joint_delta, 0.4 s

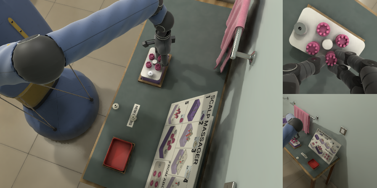R joints 122 -10 -114 86 -62 33 60, 692 294 90, 0 0 -100, -60 80 0, 7, tips 0 -18 176, 15 18 179, -15 6 178. Torso joints 480. Camera 942 -239 1114, -23 30 -93, 87 48 -5

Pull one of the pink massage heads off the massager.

R498499500500500498501493t500504499i500493498m500500499
